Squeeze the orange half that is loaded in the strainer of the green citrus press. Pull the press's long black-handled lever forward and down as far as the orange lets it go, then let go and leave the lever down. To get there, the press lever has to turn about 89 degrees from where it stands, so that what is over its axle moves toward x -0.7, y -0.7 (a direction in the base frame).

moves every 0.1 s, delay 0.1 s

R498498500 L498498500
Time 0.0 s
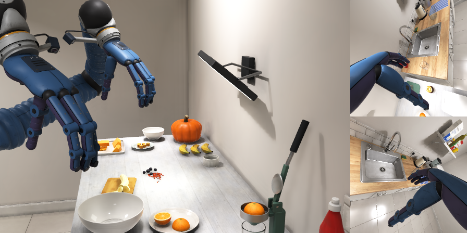C514 R455545386500600500582500442116t515473639i523611642m506611642r489611637e346512314 L466545487500600500418500558116t515527639i523389642m506389642r489389637e421549607

L504500500500498499500t500497501i500504500m500504500r500504500
L513503502501494497500t500494502i500507500m500507500r500507500
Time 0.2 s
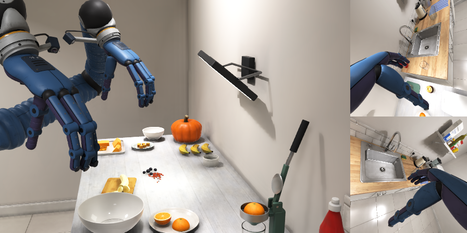C514 R455545386500600500582500442116t515473639i523611642m506611642r489611637e346512314 L467545488500600500418500557116t515526639i523390642m506390642r489389637e422549606

L524507504501490496500t500491502i500510500m500510500r500510500
L534510507501486495500t500490501i500511500m500511500r500511500
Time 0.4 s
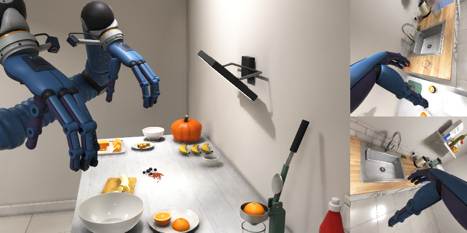C514 R455545386500600500582500442116t515473639i523611642m506611642r489611637e346512314 L471546488502600501415501553113t515522640i523395642m506394642r489394637e422549606

L541511510500484494500t500491503i500511500m500511500r500511500
L545511512500482493500t500491501i500511500m500511500r500511500
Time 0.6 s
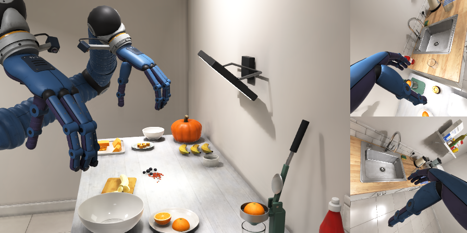C514 R455545386500600500582500442116t515473639i523611642m506611642r489611637e346512314 L482549490506600502409505540096t515515642i523404642m506403642r490403637e422549606

L546511514499482492500t500492500i500510500m500510500r500510500
L547511516499482492500i500505500m500505500r500505500
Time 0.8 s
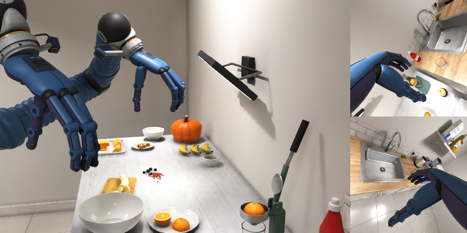C514 R455545386500600500582500442116t515473639i523611642m506611642r489611637e346512314 L490551492510600502405509531086t515510643i523409642m506409642r490408637e423548606

L548511518498481493500t500496499i500504500m500504500r500503500
L548510519497481493500t499496504i500503500
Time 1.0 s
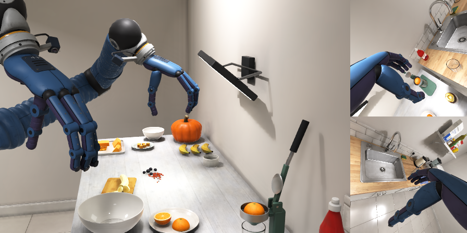C514 R455545387500600500582500442116t515473639i523611642m506611642r489611637e346512314 L501554496514599502403514518080t515507642i523412642m506412642r490412637e423549605

L548510521496482493500t500487501i499509500m500505500e508508497
L547509523495483494500t500503499i500500501m500501500r500501500e508509497
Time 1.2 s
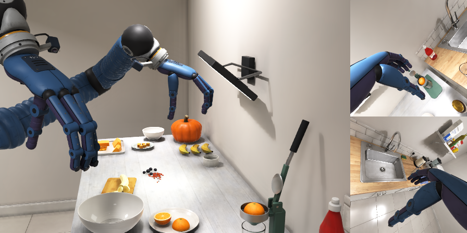C514 R455545386500600500582500442116t515473639i523611642m506611642r489611637e346512314 L514557501519598501402519500072t515503646i523416642m506414642r490412637e425549604

L547509524494483494500t500503496i500498500m500499500e508507496
L547508525493483494500m500498500
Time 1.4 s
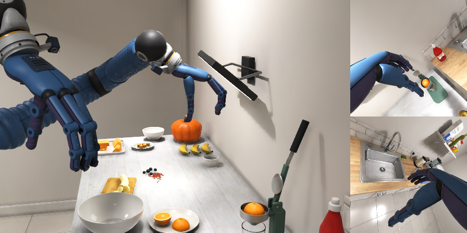C514 R455545386500600500582500442116t515473639i523611642m506611642r489611637e346512314 L522559505521598500403521491072t515504645i523417643m506415642r490413637e426550604

L546508526492483493500
L545507528491484493500t500498500
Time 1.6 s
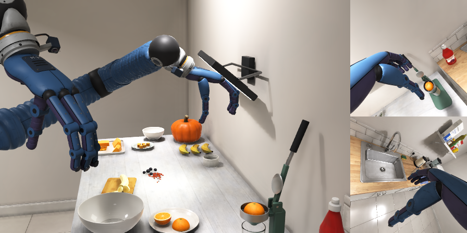C514 R455545387500600500582500442116t515473639i523611642m506611642r489611637e346512314 L536562511526596497407525474077t515506642i523414642m506414642r490413637e428550603

L543507528490485494500t500493502i500505500m500502500
L542507528489485494500t500482504i499511499m500506499
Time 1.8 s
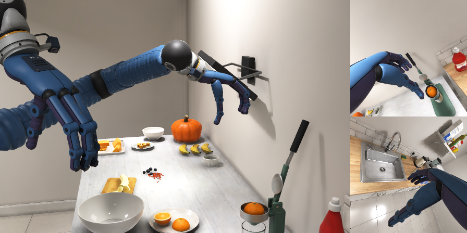C514 R455545386500600500582500442116t515473639i523611642m506611642r489611637e346512314 L543563515530595494410526465076t515505642i523414642m506414642r490413637e428551602

L540508528488485494500t500499500i501500500m500501500
L538507528487486494500i500495500m500498500
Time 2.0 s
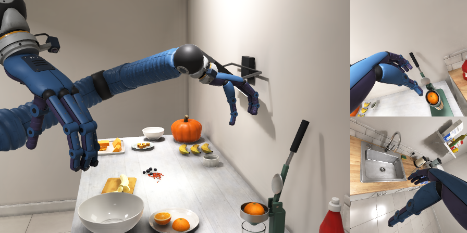C514 R455545386500600500582500442116t515473639i523611642m506611642r489611637e346512314 L553565521534594489415525453060t515495645i522422642m506418642r490413637e429552602

L535506527486487494500
L533507526486488494500i500497500m500498500
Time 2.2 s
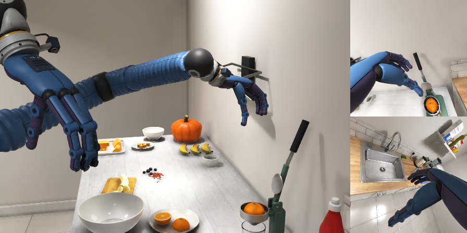C514 R455545386500600500582500442116t515473639i523611642m506611642r489611637e346512314 L562567526538591484421523443071t515501643i523416642m506415642r490413637e431554601

L530507524485488494500
L527507523485489493500
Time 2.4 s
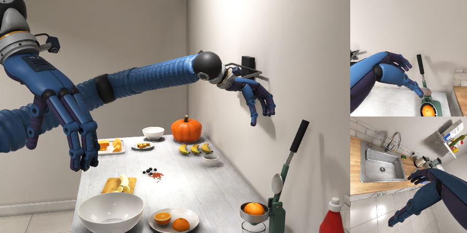C514 R455545386500600500582500442116t515473639i523611642m506611642r489611637e346512314 L569569531543587477427519434073t515503642i523414642m506414642r490413637e432555601

L525508521485490493500
L523508520484490494500
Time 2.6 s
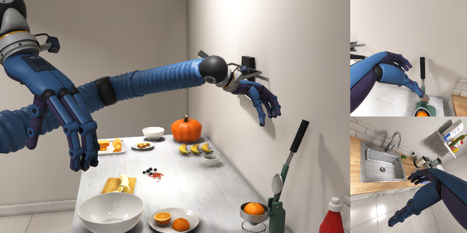C514 R455545386500600500582500442116t515473639i523611642m506611642r489611637e346512314 L577571537550581470435512425074t515503642i523414642m506414642r490413637e433559601

L519508518484491494500
L516507515486492494500
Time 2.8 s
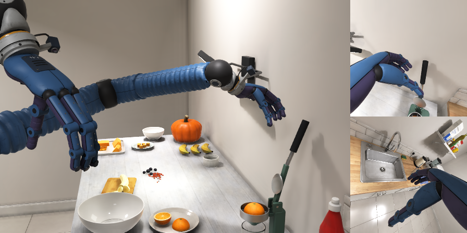C514 R455545386500600500582500442116t515473639i523611642m506611642r489611637e346512314 L582573540555575464441505420074t515503642i523414642m506414642r490413637e433562601

L512506511488494495500
L507503507491495497500
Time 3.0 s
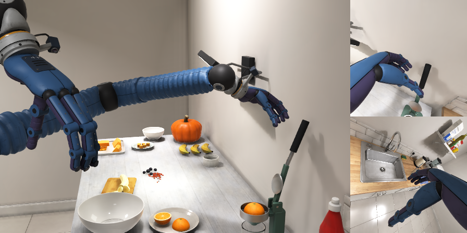C514 R455545387500600500582500442116t515473639i523611642m506611642r489611637e346512314 L585575542559571461444501417074t515503642i523414642m506414642r490413637e433563601

L503502504495497498500
hold
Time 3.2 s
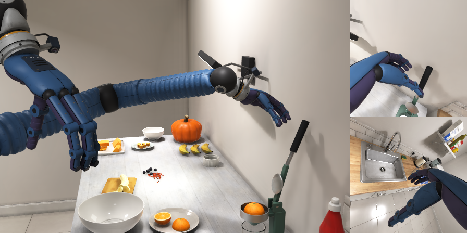C514 R455545387500600500582500442116t515473639i523611642m506611642r489611637e346512314 L587576544561567459447497416074t515503642i523414642m506414642r490413637e434564601

L498498500
L497497500
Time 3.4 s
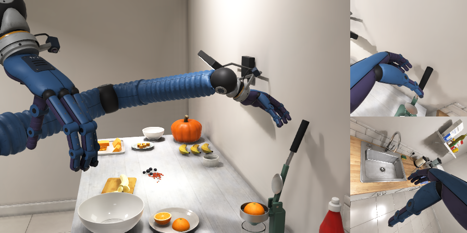C514 R455545386500600500582500442116t515473639i523611642m506611642r489611637e346512314 L588576544562567458447496415074t515503642i523414642m506414642r490413637e434565601

hold
L502502498r500503500
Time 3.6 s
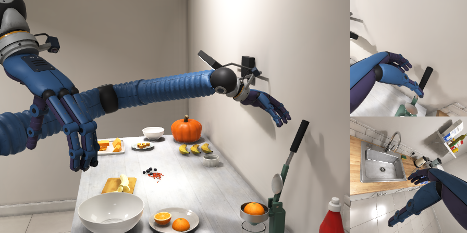C514 R455545386500600500582500442116t515473639i523611642m506611642r489611637e346512314 L587576544562567458447496415074t515503642i523414642m506414642r490413637e434565601

L510509494t500492502i500505500m500502500r500506500
L516516489499499499500t500499500i500502500r500501500
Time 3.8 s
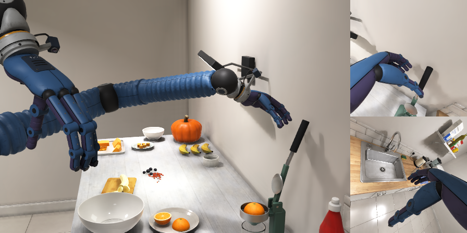C514 R455545387500600500582500442116t515473639i523611642m506611642r489611637e346512314 L589577543562567458447496415074t515503642i523414642m506414642r490415637e434564601

L520521487t500496500i500504500m500505500r500503500
R498499499 L520522486t500497500i500505500m500505500r500505500
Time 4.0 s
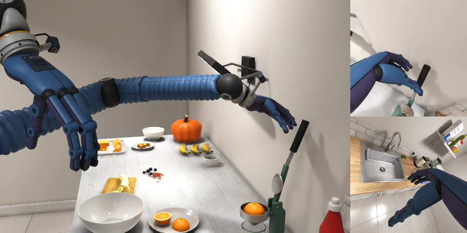C514 R455545386500600500582500442116t515473639i523611642m506611642r489611637e346512314 L594583540563566458447496415068t515500643i523417642m506417642r490416637e437556596

L517519486t500495501m500505500r500505500
L513515486t500494501i500507500m500506500r500507500
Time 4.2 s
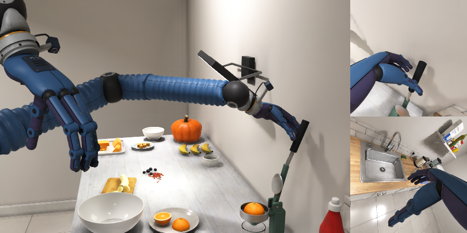C514 R455545386500600500582500442116t515473639i523611642m506611642r489611637e346512314 L598587538562566458447496415062t515497643i523420642m506420642r490420637e439553594

L509512486i500505500m500508500r500505500
L504508486t500493500i500505500m500510500r500505500
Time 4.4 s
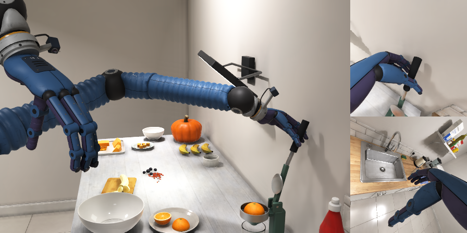C514 R455545386500600500582500442116t515473639i523611642m506611642r489611637e346512314 L601591534563566458447496415055t515494644i523424642m506423642r490423638e442550589

L499505485t500496500i500505500m500505500r500505500
L494501488499500498500t500496500i500505500m500505500r500505500
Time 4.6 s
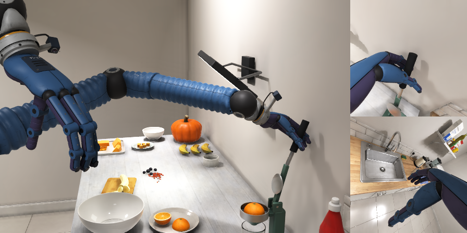C514 R455545386500600500582500442116t515473639i523611642m506611642r489611637e346512314 L602593531563566458447496415047t515490644i523427642m506429642r490426638e444548587

L489497493497501494500t500496500i500505500m500502500r500505500
L485495496495502489500t500491501i500504499m500503499
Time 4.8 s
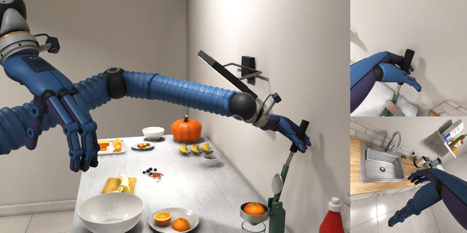C514 R455545386500600500582500442116t515473639i523611642m506611642r489611637e346512314 L600593529565563457447496415040t515487644i523431642m506432642r490431637e443550588

L482494496493503486500t500499500i500501500m500501500r500501500
L479494495491504485500t500501500
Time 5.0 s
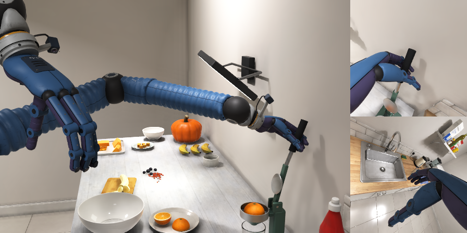C514 R455545386500600500582500442116t515473639i523611642m506611642r489611637e346512314 L598592528569556454446498416035t515483645i523433642m506433641r490431638e441553591

L478494494490505484500t500502500i500500501r500501500
L477494494491507484500i500502500
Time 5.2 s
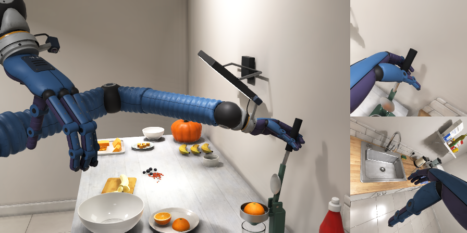C514 R455545387500600500582500442116t515473639i523611642m506611642r489611637e346512314 L594591527573546448443498418037t515485644i523432642m506433642r490431638e438564597

L476495493492508484500t499500500i500501500
L475496493492509484500t500499500i500502500r500503500
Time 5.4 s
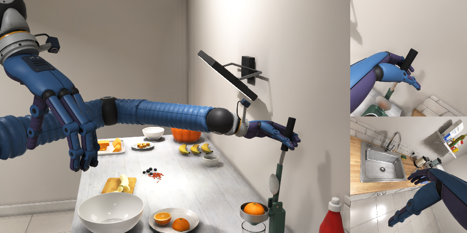C514 R455545386500600500582500442116t515473639i523611642m506611642r489611637e346512314 L590589525574534442439500421037t515484645i523432642m506433642r490432638e434577602

L474497494493511484500t500495500i500503499m500501499r500506500
L473499494494512485500t501487501i499507498m500504499e479560505
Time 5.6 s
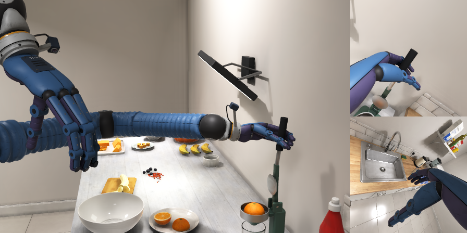C514 R455545386500600500582500442116t515473639i523611642m506611642r489611637e346512314 L583588523572520434432503427035t515483645i523434642m506433642r490435638e427599606

L471500494496513485500t501477500i499512496m500507498r500501500e478553503
L471502494499514486500t501480500i499511497m500507499e478546502
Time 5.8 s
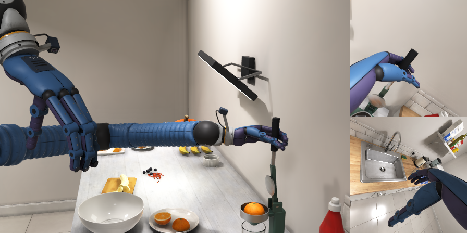C514 R455545386500600500582500442116t515473639i523611642m506611642r489611637e346512314 L579588522569512429428507431024t515476645i523437641m506435641r490438638e425605607

L471505495501515487500t499508499i501498502m500501501r500499500
L470505494503516487500m500498502
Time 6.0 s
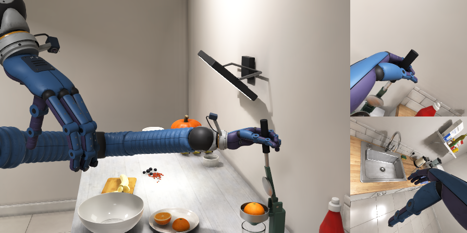C514 R455545386500600500582500442116t515473639i523611642m506611642r489611637e346512314 L573588520562506422422514439005t516462645i522445639m506440640r490436638e420614607

L471507495504516488500t499513499i501496503m500501502r500504500
L472509495506515489500t500505499i500499500m500500501r500501500
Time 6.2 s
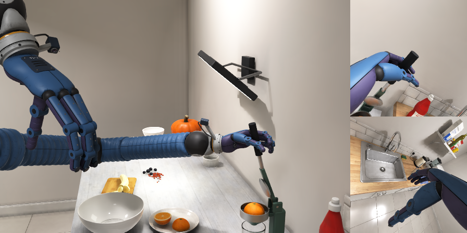C514 R455545386500600500582500442116t515473639i523611642m506611642r489611637e346512314 L566590519554503416417523448024t515477645i523439642m506438642r490436638e415620608

L472510495507515489500t500502500
L472511496508515490500i500499500
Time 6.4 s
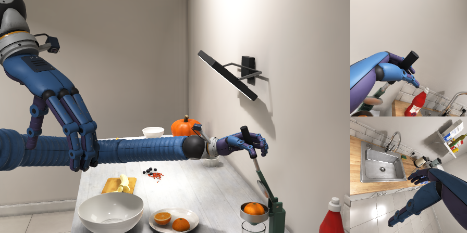C514 R455545386500600500582500442116t515473639i523611642m506611642r489611637e346512314 L560592517545503411415532458024t515478644i523439642m506439642r490438638e412622610

L474513496509514490500
L475514496510514490500
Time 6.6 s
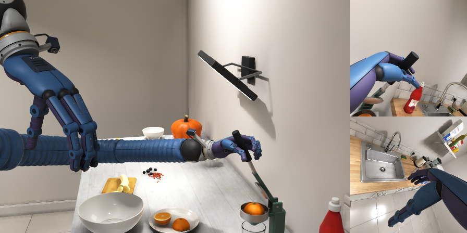C514 R455545386500600500582500442116t515473639i523611642m506611642r489611637e346512314 L554595516536506407414540469027t514480644i523438642m506438643r490437638e408622612

L475515497511514491500t501500500
L476516497511514491500t501499500e496494504
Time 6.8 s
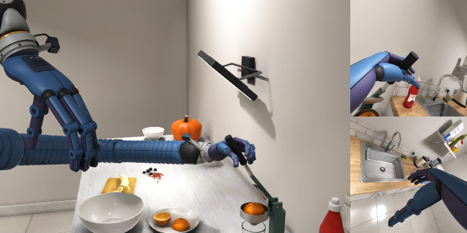C514 R455545386500600500582500442116t515473639i523611642m506611642r489611637e346512314 L547600515525512404415550484027t515481644i523438642m506438643r490437638e405620614

L477517497511513490500
L478519497511513490500t500498500
